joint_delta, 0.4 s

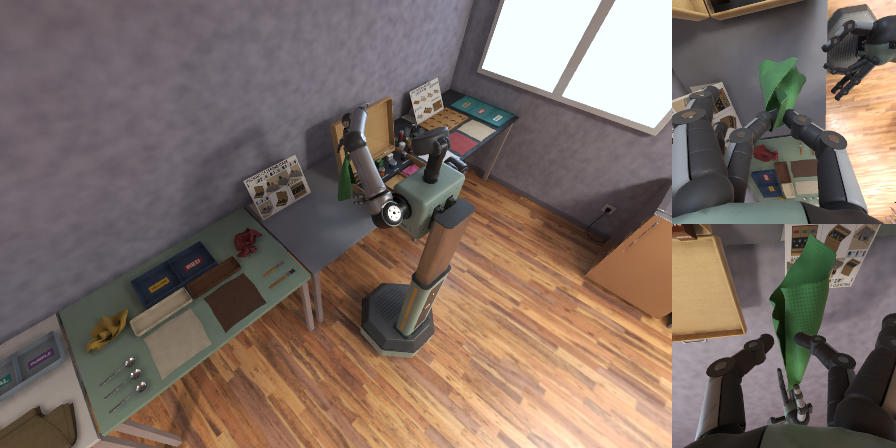R joints 8 24 -78 125 75 -24 -99, 479 -35 301, 98 14 -14, -14 99 0, 23, tips 0 -21 145, 23 102 129, 0 20 147, -23 103 129. L joints 129 -4 -125 65 -73 51 143, 597 -2 502, 0 -1 -100, -98 21 0, 0, tips 0 7 144, 23 -77 145, 0 -6 148, -23 -78 145. Torso joints 893. Base. Camera -487 985 1618, 50 -41 -76, -64 -77 -1

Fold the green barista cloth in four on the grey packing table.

R501512575490410463544501t500500500i500501499m500500500r500500500 L500500500500500501500500t500479489i500500500m500535476r500500500 B500500500
